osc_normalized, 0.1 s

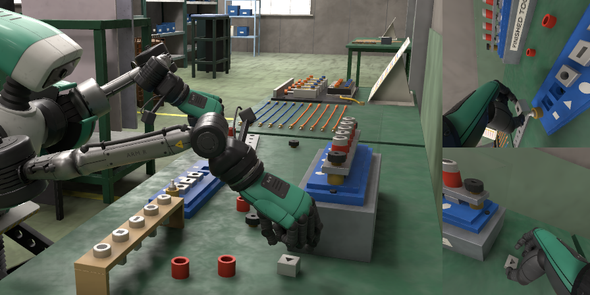R 809 -249 53, 3 33 -94, 99 -11 -1, 27, tips 15 17 124, 15 76 125, 6 43 74, -10 40 66, -21 39 60. L 551 181 102, 3 64 -77, -100 5 0, 13, tips 15 -28 124, 15 -67 125, 6 -45 63, -10 -43 56, -22 -42 51. Base. Camera 913 -1015 410, -26 93 -26, 96 28 0

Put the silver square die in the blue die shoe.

[0.000, 0.000, 0.000, 0.000, 0.000, 0.000, 0.42, 0.000, 0.000, 0.000, 0.000, 0.000, 0.000, 0.000, 0.000, 0.000, 0.000, 0.000, 0.000, 0.000, 0.000, 0.000, -0.016, -0.039, -0.054, 0.004, 0.002, 0.008, 1.00, 0.000, 0.000, 0.000, 0.000, 0.000, 0.000, 0.000, 0.000, 0.000, 0.000, 0.000, 0.000, 0.000, 0.000, 0.000, 0.000, 0.000, 0.000]
